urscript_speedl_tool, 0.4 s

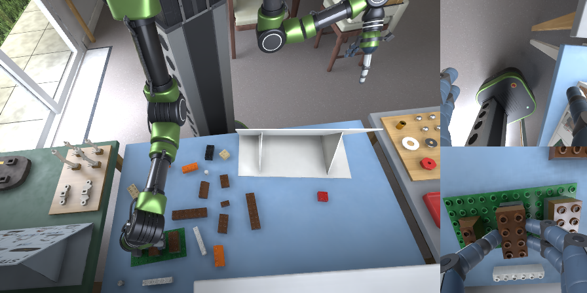R -305 809 115, 4 100 0, 99 -4 15, 25, tips 0 -22 144, 12 20 146, -12 21 146. L 463 686 737, 0 100 0, 4 0 -100, 126, tips 0 75 145, 12 -74 147, -12 -74 147. Base. Camera 863, -9 86 51, 99 10 0

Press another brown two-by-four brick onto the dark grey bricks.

speedl(in_tool([0.001, 0.002, 0.011, 0.00, 0.00, 0.01]), a=5) # right
rq_move(234) # right
set_thumb([0.000, -0.003, 0.001]) # right
set_index([0.000, -0.002, -0.001]) # right
set_middle([0.000, 0.000, 0.000]) # right
speedl(in_tool([0.000, 0.000, 0.000, 0.00, 0.00, 0.00]), a=5) # left
rq_move(0) # left
set_thumb([0.000, 0.000, 0.000]) # left
set_index([0.000, 0.000, 0.000]) # left
set_middle([0.000, 0.000, 0.000]) # left
set_base([0.000, 0.000, 0.000])
